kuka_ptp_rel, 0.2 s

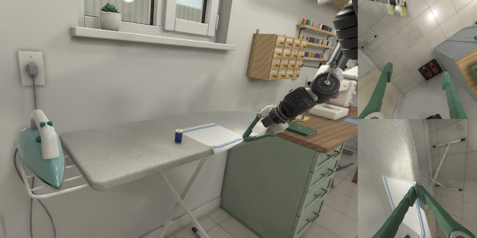R joints 85 123 -138 138 32 -39 -1, 180 -653 890, 46 -45 -77, -55 53 -64, 2. L joints -5 137 38 110 -71 33 144, 508 401 1149, 0 0 -100, 0 100 0, 124. Torso joints 452. Camera 405 237 1222, 7 -95 -31, -99 -10 9

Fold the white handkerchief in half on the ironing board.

R: GRIP(0.0)
